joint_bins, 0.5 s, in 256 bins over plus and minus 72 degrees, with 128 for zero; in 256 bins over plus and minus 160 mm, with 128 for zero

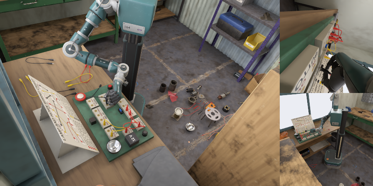R joints 44 27 -96 111 -31 -92 26, 487 -31 848, 66 -63 -42, 70 71 5, 1, tips 18 34 107, 19 55 108, 6 45 63, -10 43 56, -22 42 51. Torso joints 722. Base. Camera 1211 182 1791, -67 -3 -74, -19 97 14

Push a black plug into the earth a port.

129 125 128 126 132 126 121 0 128 127 128 128 129 129 128 128 128 128 128 128 128 128 128 128 128 128 128
